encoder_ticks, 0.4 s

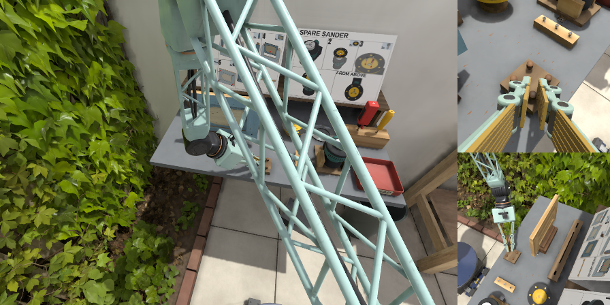R joints -42 51 121 -76 47 -10, 646 232 856, 41 -58 -71, -82 -57 0, 11. Torso joints 155. Camera 56 227 1582, 64 14 -75, 21 -98 0
1572,2631,3425,1187,2578,1930,11,155

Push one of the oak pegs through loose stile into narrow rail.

1571,2610,3427,1205,2582,1904,0,155
